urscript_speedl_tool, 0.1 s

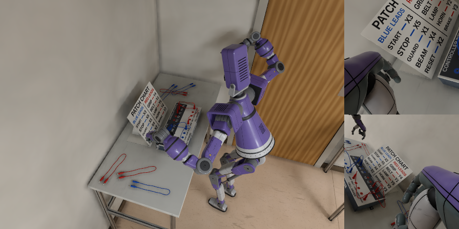R 459 1047 1654, -26 96 -8, -92 -27 -28, 10, tips 17 29 106, 18 65 108, 6 43 74, -10 40 66. L -128 1271 1021, -7 100 -1, 59 4 -81, 47, tips 15 -5 123, 15 -89 124, 6 -43 74, -10 -40 66. Base. Camera 1466, 0 70 71, 100 1 0

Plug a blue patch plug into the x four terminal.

speedl(in_tool([0.000, 0.000, 0.000, 0.00, 0.00, 0.00]), a=5) # right
rq_move(227) # right
set_thumb([0.000, 0.000, 0.000]) # right
set_index([0.000, 0.000, 0.000]) # right
set_middle([0.000, 0.000, 0.000]) # right
set_ring([0.000, 0.000, 0.000]) # right
speedl(in_tool([-0.115, 0.035, 0.001, -0.22, 0.26, -1.27]), a=5) # left
rq_move(132) # left
set_thumb([0.000, 0.000, 0.000]) # left
set_index([0.000, 0.000, 0.000]) # left
set_middle([0.000, 0.000, 0.000]) # left
set_ring([0.000, 0.000, 0.000]) # left
set_base([0.000, 0.000, 0.00])
